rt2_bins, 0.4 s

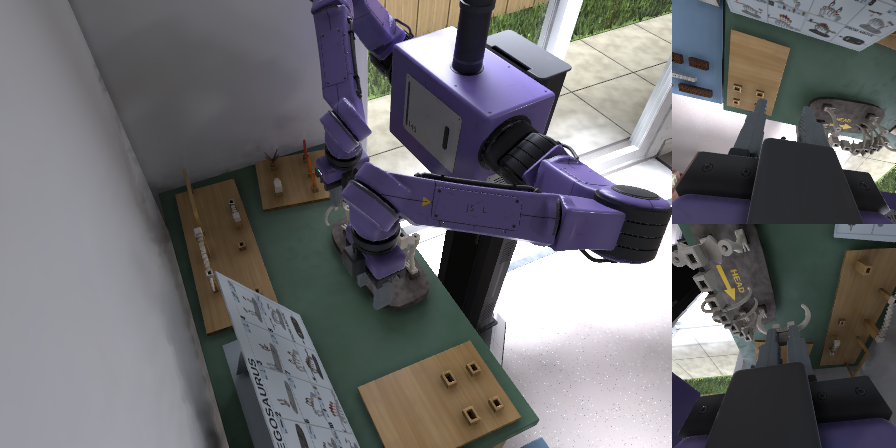R 378 41 1083, 0 -18 -98, 100 2 0, 13. L 459 320 1151, 0 0 -100, 0 -100 0, 40. Base. Camera 707 721 1822, -29 -61 -74, -89 46 -4

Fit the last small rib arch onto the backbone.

0 85 142 130 128 128 128 255 128 128 128 128 128 128 145 128 128 128
